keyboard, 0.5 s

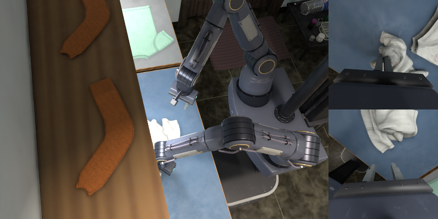R 156 1279 657, -2 100 -2, -89 0 46, 45. L 75 1374 390, 1 100 0, -84 1 55, 4. Base. Camera 1450, 6 90 44, 100 -7 0

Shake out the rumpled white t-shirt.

R> d9 f8 s44 i2 l1 L> d5 f36 s20 q5 x4
